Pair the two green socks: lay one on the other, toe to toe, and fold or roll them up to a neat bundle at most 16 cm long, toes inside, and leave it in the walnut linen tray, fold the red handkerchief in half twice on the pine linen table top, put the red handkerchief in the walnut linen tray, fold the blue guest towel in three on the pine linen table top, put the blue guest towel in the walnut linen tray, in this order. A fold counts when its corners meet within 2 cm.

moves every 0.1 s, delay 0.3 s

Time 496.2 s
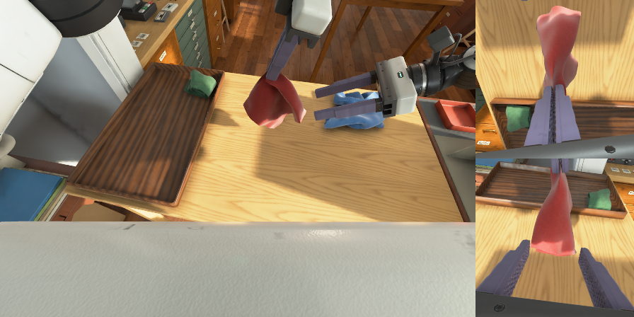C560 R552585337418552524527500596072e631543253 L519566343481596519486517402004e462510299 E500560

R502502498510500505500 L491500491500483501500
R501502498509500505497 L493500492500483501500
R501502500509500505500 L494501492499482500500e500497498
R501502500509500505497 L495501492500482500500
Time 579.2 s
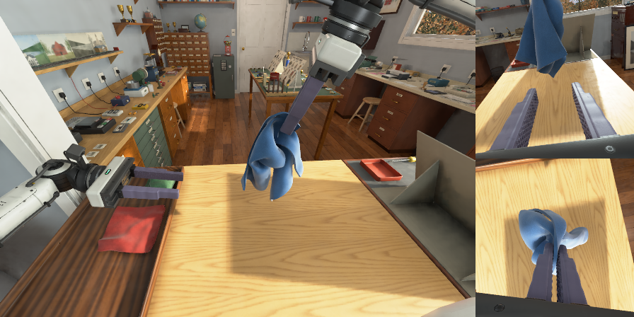C536 R528544337474595518535492593007e606511297 L462580333598518507506504400051e393567254 E478536

R503500496500517500500 L513498501500496499493
R503500495500516500500e500493495 L513498501500495500500
R504499495500516500500 L512497501500495500500
R504499494500517500500 L512497501500496500500
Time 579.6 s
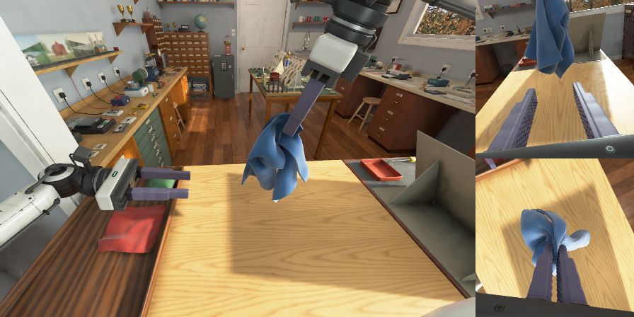C536 R529544334479595524556492582007e607509296 L467579333597518514513504401054e390569250 E478536

R504500495500517500500 L512498501500496500500
R503500495500516500500 L512498500500495500500
R503499494500516500500 L512498500500495500497
R504500494500517500500 L512497500500495500507
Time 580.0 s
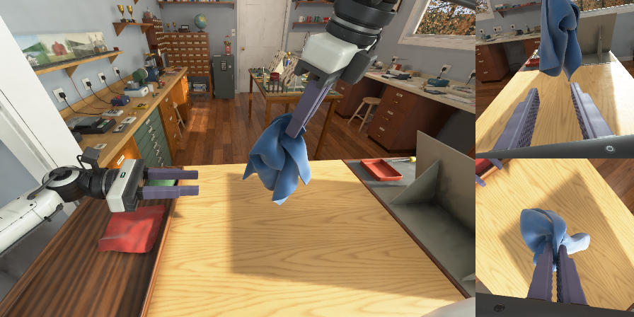C536 R530544331485595528575492566006e606507294 L473578333596518520520504402046e389570248 E478536

R504500495499517500500 L513497500500496500500
R503500495499516500500e495489497 L513498500500496500500
R503500494500516500500 L512498501500495499505
R503500493500517500500 L511498501500495500500
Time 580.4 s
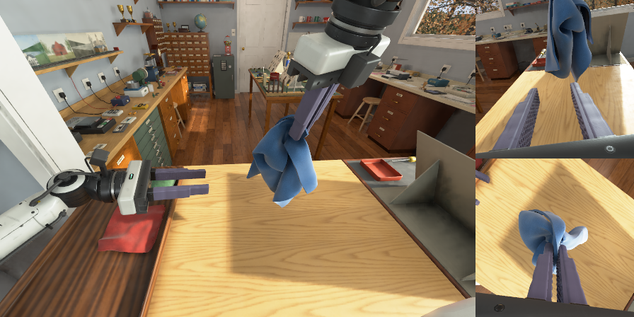C536 R531544328493595531589492545006e605504293 L478577333595518527527504404046e388570246 E478536

R504500494500517499500 L512498500500496500500
R504500495500516499500 L512498501500495500500
R503500495500515500500 L511498501500495500500
R502500496500510500500 L507498500
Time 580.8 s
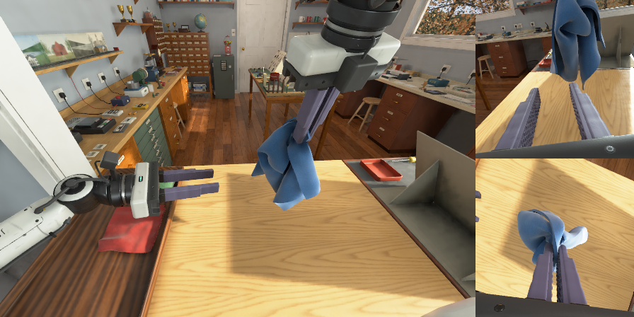C536 R531544325500595532597492522006e603500292 L484576333592518534533504406043e387570246 E478536

R501500499
hold
hold
L500500500500500500503
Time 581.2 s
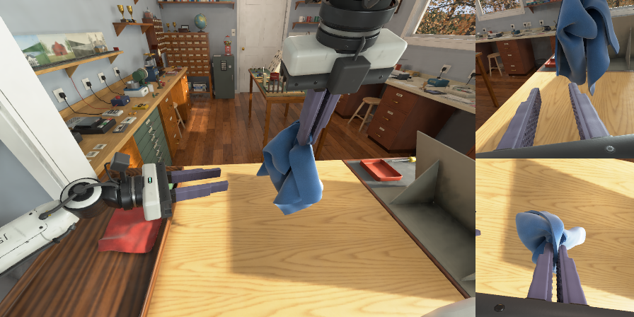C536 R532544323507595531600492502006e601497292 L488575333590518539539504408041e387569246 E478536

hold
hold
hold
L500500500500500500496
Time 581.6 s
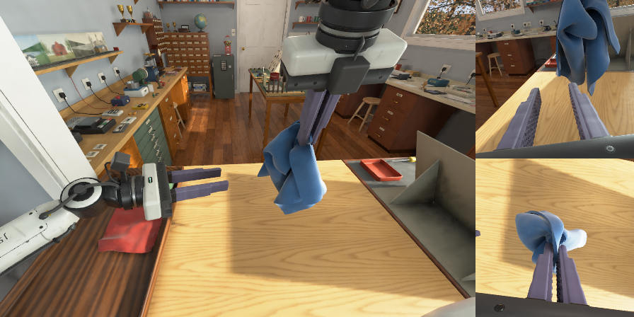C536 R532544323508595531600491502006e601497292 L489575333590518539539504408041e387569246 E478536

hold
hold
hold
hold
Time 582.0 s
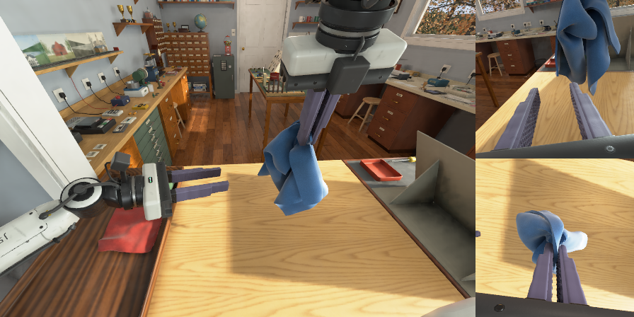C536 R532544323508595531600492502006e601497292 L489575333590518539539504408044e387569246 E478536

hold
hold
hold
hold
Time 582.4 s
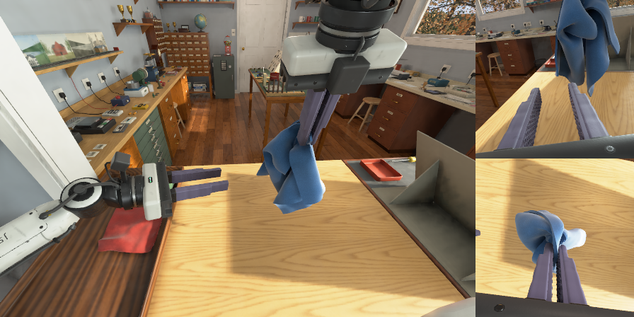C536 R532544323508595531600492502006e601497292 L489575333590518539539504408040e387569246 E478536

hold
hold
hold
hold
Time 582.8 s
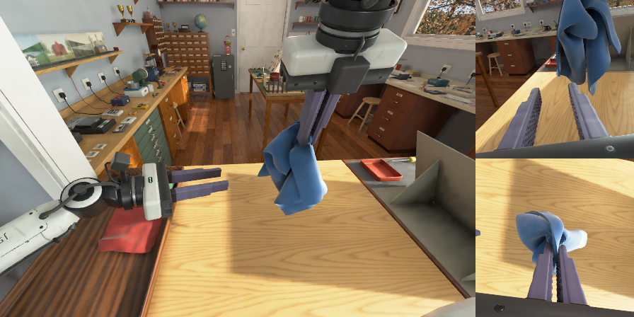C536 R532544323507595531600492502006e601497292 L489575333590518539539504408040e387569246 E478536

hold
hold
hold
hold
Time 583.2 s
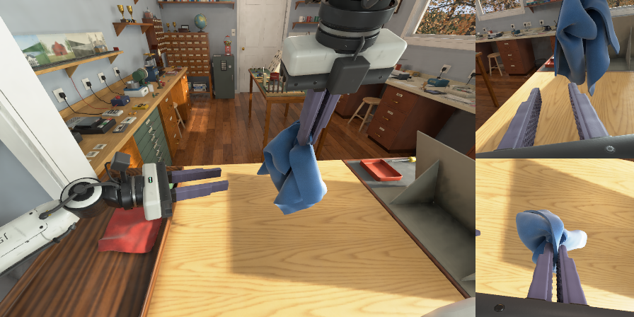C536 R532544323507595531600492502006e601497292 L489575333590518539539504408040e387569246 E478536

hold
L507500502500500499496
L514500505501501498492e508501509
L520500507
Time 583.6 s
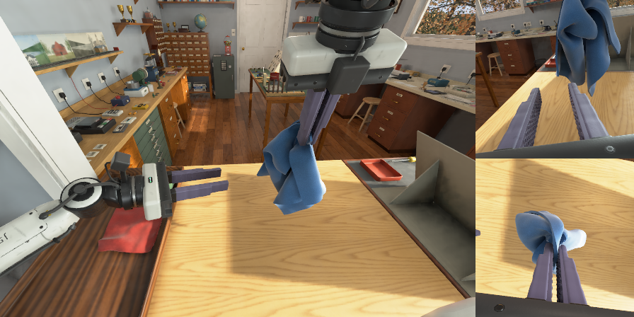C536 R532544323507595531600492502006e601497292 L489575333590518539539504408040e387569246 E478536

L523499508501500499488
L525500508501500498500
L524500509501500498497
L522499508
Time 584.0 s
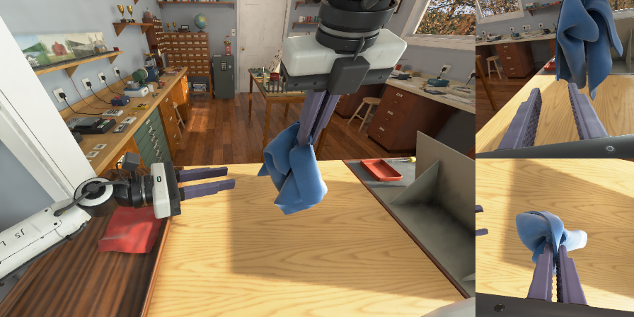C536 R532544323508595531600491502006e601497292 L494576335591516538538504408032e390569250 E478536

L519499507500501499500
L515500506
L513500505
L512501505
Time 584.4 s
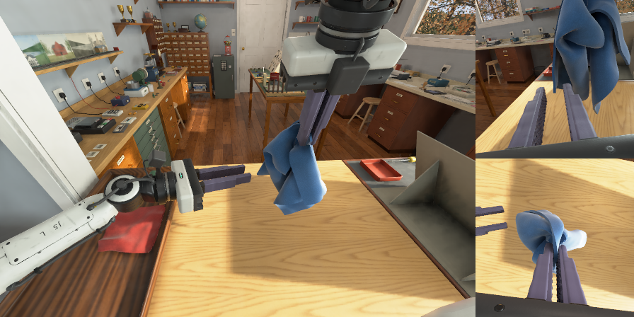C536 R532544323508595531600491502006e601497292 L504576339591513538538505408025e397571256 E478536

L512502505
L510502505
L510502504
L508502504
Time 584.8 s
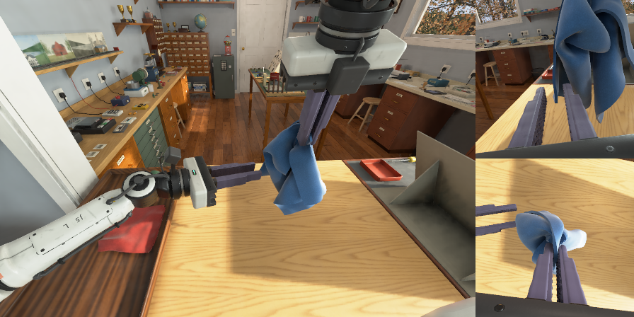C536 R532544323508595531600491502006e601497292 L511576341592513537537504407025e402571260 E478536

L508501503
L507501503
L505501502
L503501501
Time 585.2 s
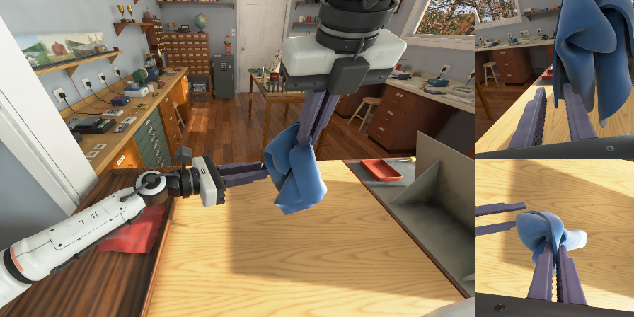C536 R532544323508595531600492502006e601497292 L515577343592513537537504407025e406572262 E478536

hold
hold
hold
hold
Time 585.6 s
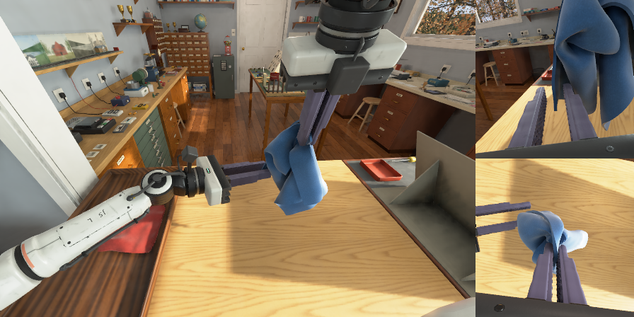C536 R532544323508595531600492502006e601497292 L517577344592513537537504407025e408572263 E478536

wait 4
L500500500500500500493
hold
hold
L500500499
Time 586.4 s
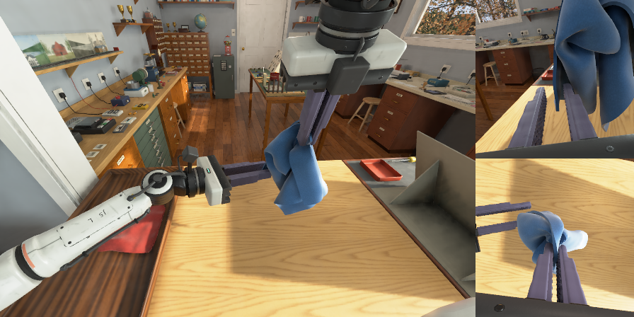C536 R532544323508595531600492502006e601497292 L517577344592513537537504407025e408572263 E478536

L500500499500500500494
hold
L500500500500500500496
hold
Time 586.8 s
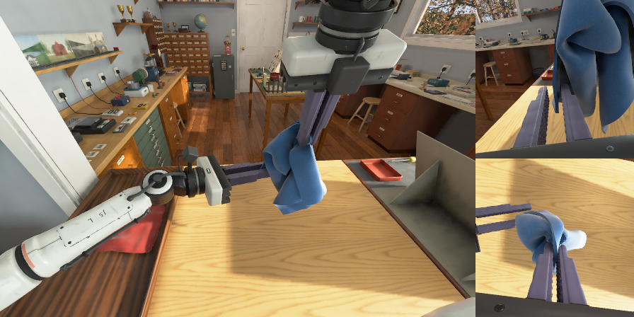C536 R532544323507595531600492502006e601497292 L517577344592513537537504407018e408572263 E478536

hold
L500499499
hold
L500500500
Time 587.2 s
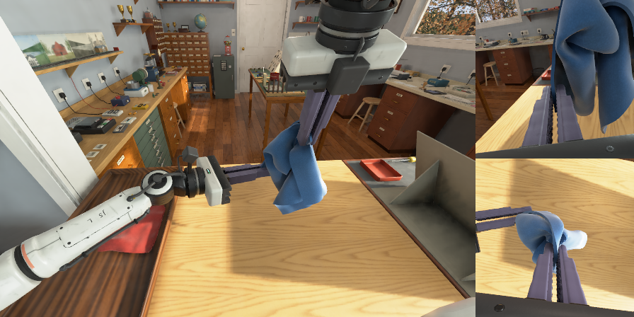C536 R532544323507595531600492502006e601497292 L517577344592513537537504407007e407572263 E478536

hold
hold
hold
hold
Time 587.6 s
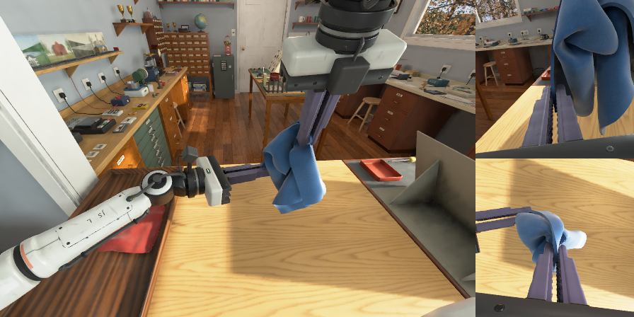C536 R532544323508595531600492502006e601497292 L517577344592513537537504407007e407571263 E478536

hold
hold
hold
hold
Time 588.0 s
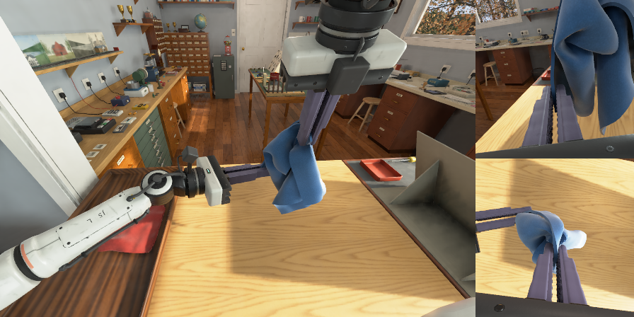C536 R532544323508595531600492502006e601497292 L517577344592513537537504407007e407572263 E478536

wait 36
L500500500500500500495
hold
hold
hold
hold
hold
hold
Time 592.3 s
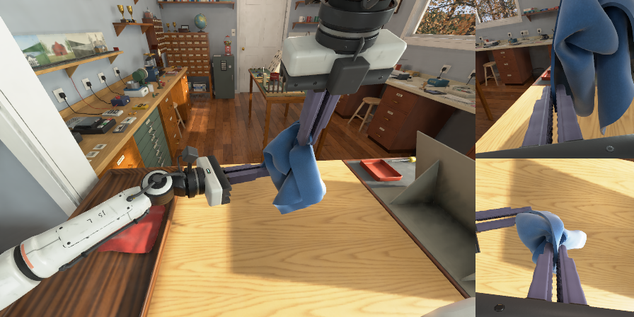C536 R532544323508595531600492502006e601497292 L517577344592513537537504407004e407572263 E478536

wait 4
R499500500 L499500500 B500500498
R498500500 L498500500500499500500 B500500496
R497500500500500501500 L497500500 B500500494
R496499501500499501500 L496500500 B500500491
R495499501500499500500 L494500501501499500500 B500500489
R494500501500498500500 L492500501500498500500 B500500487
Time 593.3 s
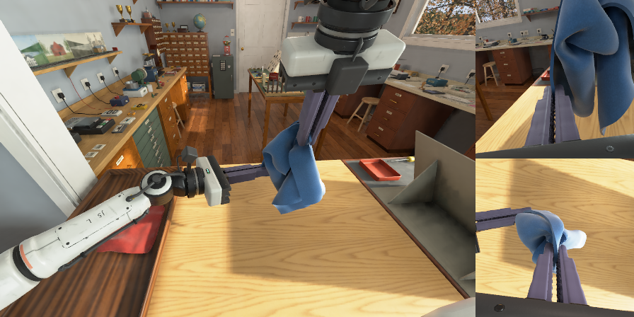C536 R532544323508595531600491502006e600497292 L517577343592513538538504407003e407571263 E478536

R492500502500498500500 L490500501500498500500 B500500485
R490500502500498500500 L489500500500498500500 B500500483
R488500502500498500500 L487500500500497500500 B500500482
R486500502500497500500 L484500501500496500500 B500500481
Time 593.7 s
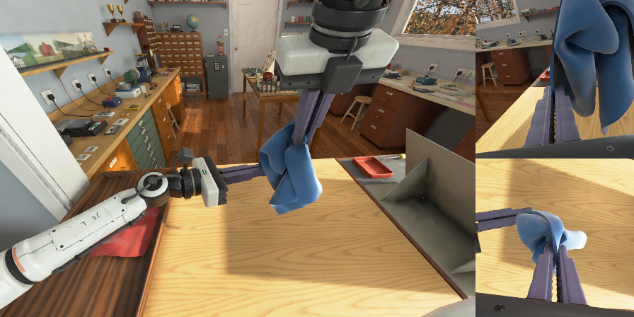C536 R530544324506595531600492504006e599497293 L514577344591513540540504408003e405571262 E478536

R485500502500496500500 L483499501500496500500 B500500480
R485500502500496500500 L482500500500497500500 B500500478
R484500503501496501500 L482500500500497500500 B500500477
R483499502501496501500e488494501 L481500499500496500500 B500500477
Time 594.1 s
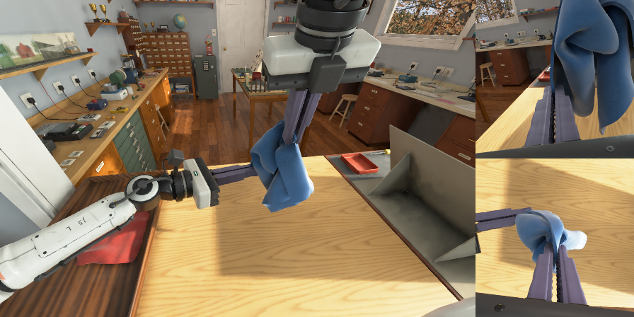C536 R525544325505595531599492508006e595495295 L508577344589513544544504410003e401571259 E478536

R482500502500496500500 L479500500500495500500 B500500477
R480500501500496500500 L478500499500496500500 B500500477
R481500501500496500500 L479500499500496500500 B500500477
R482500501500496500500 L479500498500495500500 B500500477
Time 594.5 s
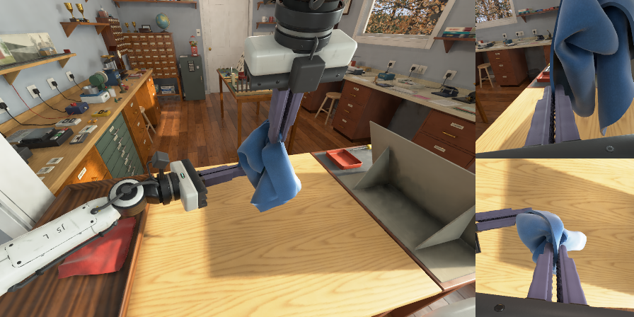C536 R518544326503595532599492515006e590493296 L500577344586513549549504413003e395570255 E478536

R481500501500496501500 L480500497500496500500 B500500477
R481500500500496501500 L479500498500496500500 B500500478
R482499500500495500500 L479500498500496500500 B500500480
R482499499500495500500 L480500497501496500500 B500500481
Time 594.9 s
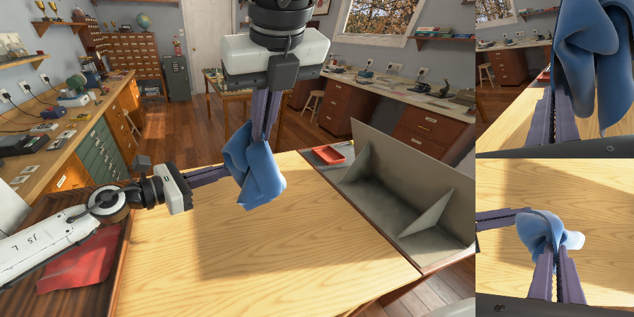C536 R510544326501595531597492521006e583491298 L491577343582513555555504417003e389568250 E478536

R483500499500496500500 L481500496501496500500 B500500482
R484500499501497500500 L483500496500496500500 B500500484
R485500499501497501500 L484500497500496500500 B500500486
R487500499500497501500e490496500 L486500497500497500500 B500500488
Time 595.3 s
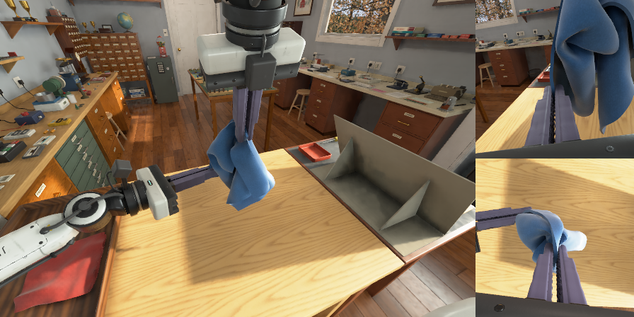C536 R502544326499595531596492528006e577490300 L482577342579513561561504421003e384567244 E478536

R489500499500497500500 L488500497500498500500 B500500490
R490499499500498500500 L489500497500498500500 B500500492
R491500499500498500500 L491500498500498500500 B500500494
R493500499 L493500499
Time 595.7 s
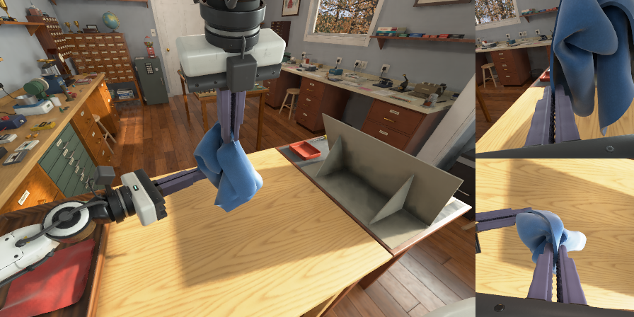C536 R496544326497595531594492533006e572489301 L475577341575512565565505424003e380566239 E478536

R495500500500499500500 L494500498500499500500
R496499500 L495500498
L497500499500499500500
R499500499
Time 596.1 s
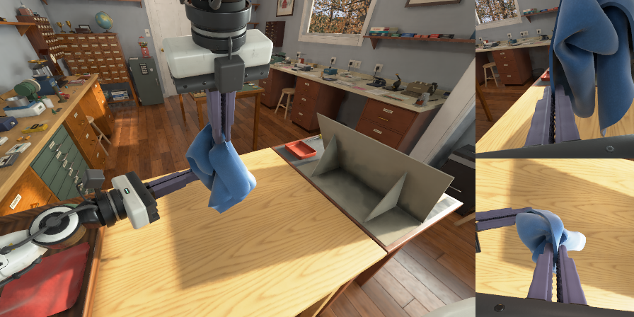C536 R492544326496595531593492536006e569488301 L471577340573512567567505426003e378565236 E478536

hold
R500500500
hold
R500500500
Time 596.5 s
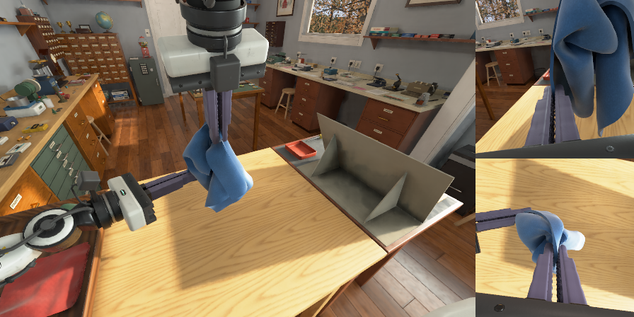C536 R491544326496595531593492537006e568488301 L470577339572512568568504427003e378565235 E478536

hold
hold
hold
hold
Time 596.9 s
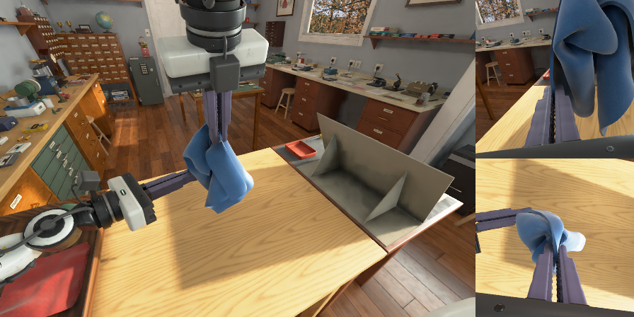C536 R491544326496595531593492537006e568488301 L470577339572512568568504427003e378565235 E478536

E501500
E514503
E539508
E563514
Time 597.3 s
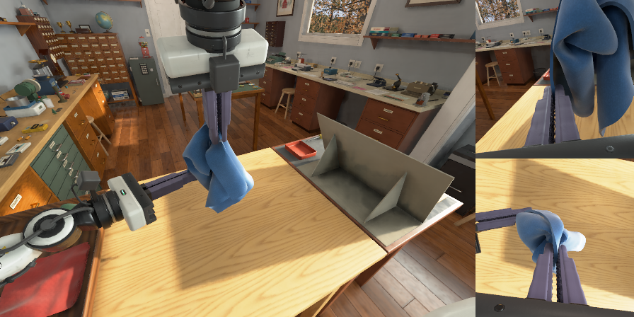C536 R491544326496595531593492537006e568488301 L470577339572512568568505427003e378565235 E478536

E572516
E558512
hold
hold
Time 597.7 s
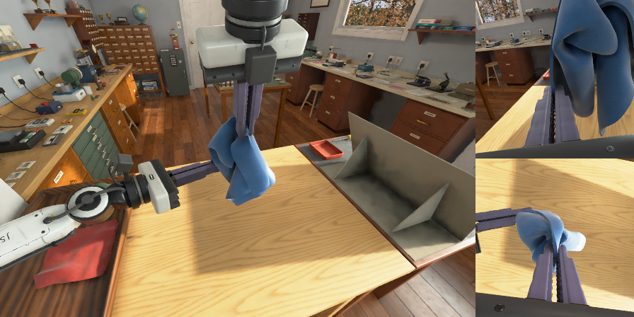C538 R507543326501595531598492521006e579487289 L489576343583512555555505416003e381564256 E488538

hold
hold
hold
hold
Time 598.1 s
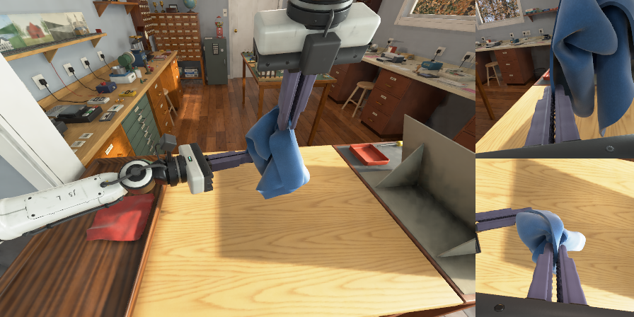C540 R522543323506595531600492505006e588487276 L507575343590512541541505409003e386563274 E497540

R500500500500499500500 L500500500500500501500
R500504501502494501500 L499498499499501506500
R500508502503489502500 L497495498499502511500
R501510502503487502500 L494494497498503514500
R500511503504486502500 L491493497498503515500
R499513503504486503500 L490492497498503515500
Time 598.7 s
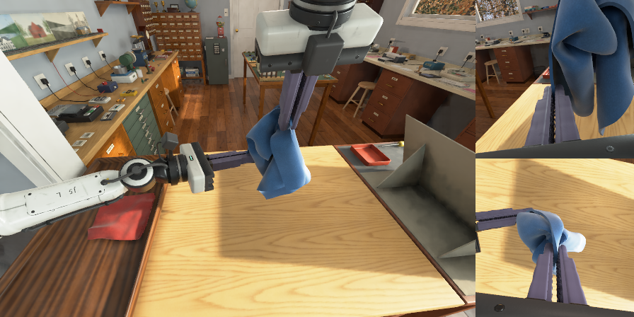C540 R523543323505595532599492509006e589487275 L507575343590515540540505408003e386559276 E497540

R500514502503486503500 L490491497498503515500
R501515502503485502500 L490490497498502515500
R501516502504485502500 L490489496498502514500
R501517501504486502500 L489488496498503514500
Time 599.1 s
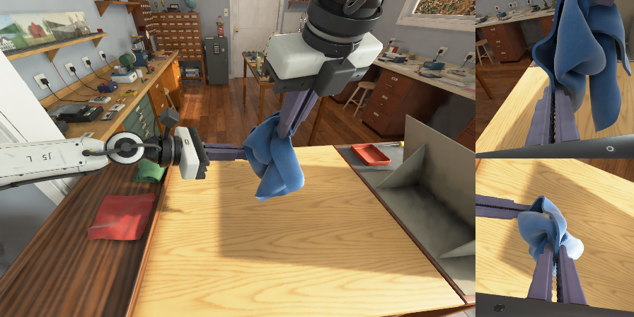C540 R524549325495593537596494528006e597493275 L504571342587535536534511407003e386535278 E497540

R501517501503486502500 L488488497499503515500
R501518501503486502500 L488487497499503514500
R501518501504486503500 L488487497498503514500
R500517501504485503500e515516495 L488487496498503514500
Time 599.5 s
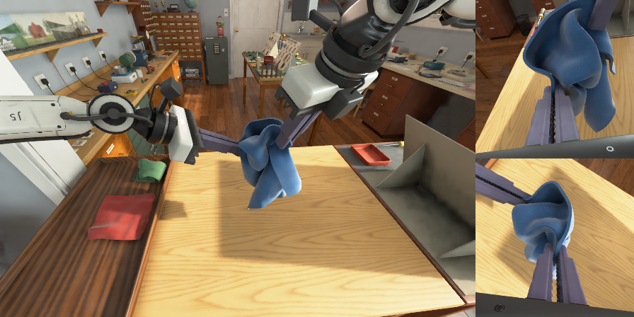C540 R525556326484590540588495548006e605500275 L500567340578554532528515405003e388518277 E497540

R501517501503485502500 L488487496498503514500
R500516501503486502500 L489487496498503514500
R500516501504486502500 L490487496499503514500
R501514501504486502500 L491488496499502515500
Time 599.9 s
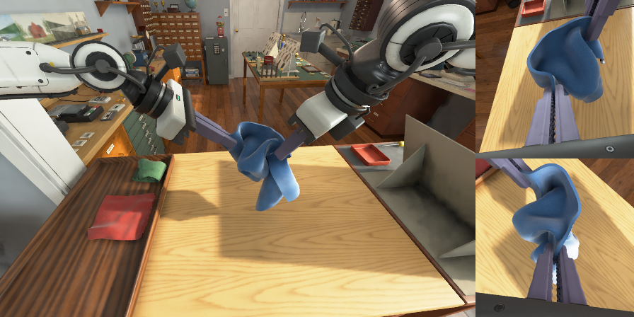C540 R526564327472587540576495565006e612508273 L495561339566570527521518404003e392509275 E497540

R502513500503486502500 L491489496498502515500
R502513501503486503500 L491490496498503514500
R501513501504487503511 L492491497498503513500e521483499
R501511500503490504500 L494491497500501511500
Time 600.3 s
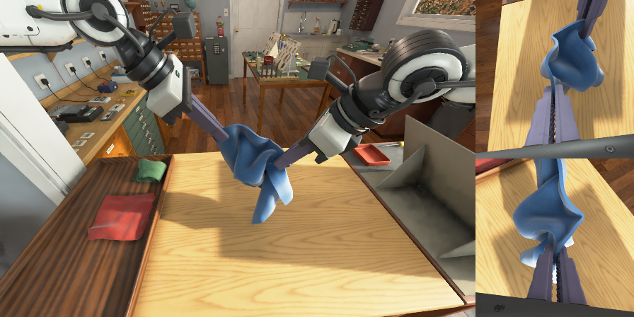C540 R527571328461584537560493579006e617516272 L490555337551583524513520403003e398500275 E497540

R501509499502493506527 L496491497501500508500
R501507500502495507500 L496492498502500507500
R502507500503495507529 L496493499502500506500
R502507499503495508500 L496493499502500506500
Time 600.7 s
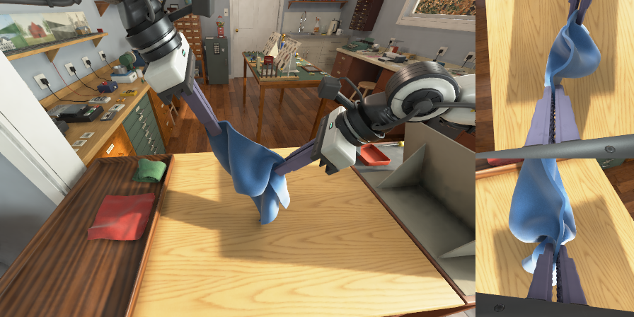C540 R528577328451581533545491589006e621523269 L488551336534592520507519402003e407493274 E497540

R503507499502496508500 L496493499502500506500
R504506499502497508500 L497493499501500506500
R505506499502497509500 L497493499501500505500
R506507498501497510500 L498493498501500504500
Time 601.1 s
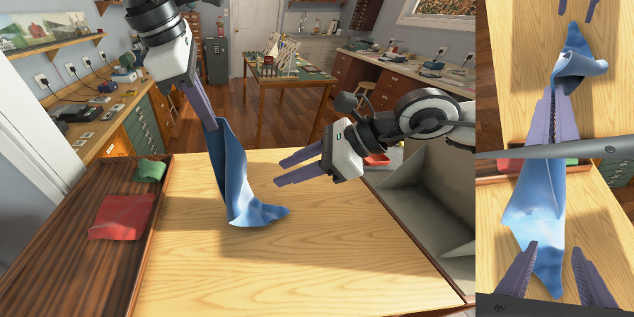C540 R528581329440573532539492592050e626529264 L486547335525594523505523403003e410489273 E497540

R508508498501497511503 L497494498502500504500
R510508497502497510500 L497494498502500504500
R512508496502497510500 L497493498501500504500
R513508497501496510500 L497493498501500504500
